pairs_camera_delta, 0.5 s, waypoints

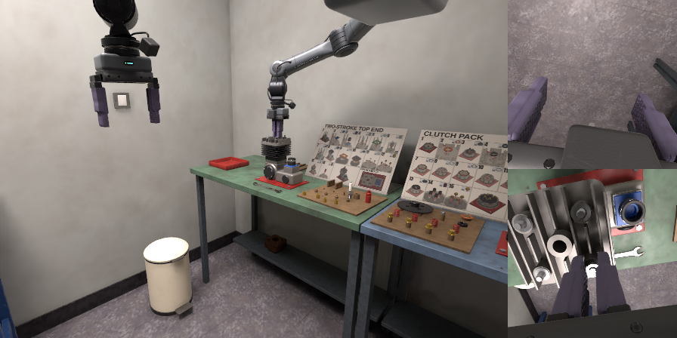R 111 -161 1275, 1 97 26, 70 18 -70, 14. L -258 -105 570, 1 97 25, 70 -19 68, 94. Base. Camera 403, -1 -97 -25

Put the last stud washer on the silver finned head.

R: position x=-1 y=+6 z=+1 grip=+15 | L: position x=+0 y=+0 z=+0
